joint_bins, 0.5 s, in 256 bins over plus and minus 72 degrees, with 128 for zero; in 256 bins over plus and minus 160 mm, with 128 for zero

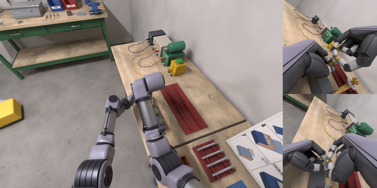R joints 41 -16 80 -27 -86 18, 661 -189 897, 1 0 -100, 95 -31 1, 1, tips 11 34 108, 22 56 110, 5 45 62, -12 43 56, -28 40 51. L joints 51 -20 34 71 -51 -4, 655 -194 870, -25 -96 -15, -97 25 0, 0, tips 15 -44 123, 21 -52 124, 5 -51 123, -12 -43 55, -28 -40 51. Torso joints 350. Base. Head -16 52. Camera 233 -22 1457, 60 -17 -78, -27 -96 0

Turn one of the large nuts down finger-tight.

134 123 110 100 121 175 0 129 128 128 128 128 128 128 128 128 128 128 128 128 128 128 128 128 128 128 128 128 0 128 128 128 128 128 128 128 128 128 128 128 128 128 128 128 128 128 128 128 128 128
